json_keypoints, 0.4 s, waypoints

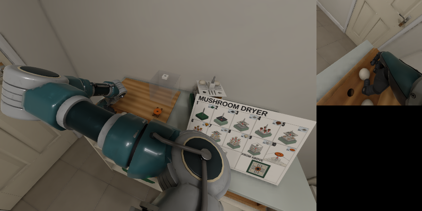R 529 -391 63, 0 0 -100, 97 25 0, 29, tips 16 16 107, 16 78 107, 6 43 74, -10 40 66, -22 39 60. Base. Head -68 45. Camera 85 -79 612, 26 -65 -71, -93 -37 0
{"arm": {"points": [529.5, -390.6, 183.4, 505.6, -396.9, 63.4, 553.3, -384.7, 63.4], "thumb": [15.8, 16.3, 106.8], "index": [15.9, 77.7, 107.5], "middle": [6.1, 43.4, 74.3], "ring": [-9.6, 40.2, 66.1], "little": [-21.5, 39.0, 59.8]}, "base": [0.0, 0.0, 0.000], "head": [-1.186, 0.785]}

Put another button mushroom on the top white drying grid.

{"arm": {"points": [528.0, -390.5, 151.4, 507.5, -395.9, 31.4, 548.2, -385.5, 31.4], "thumb": [16.8, 21.3, 106.8], "index": [17.1, 71.4, 107.5], "middle": [6.1, 43.3, 73.7], "ring": [-9.6, 40.3, 65.8], "little": [-20.6, 39.2, 60.1]}}
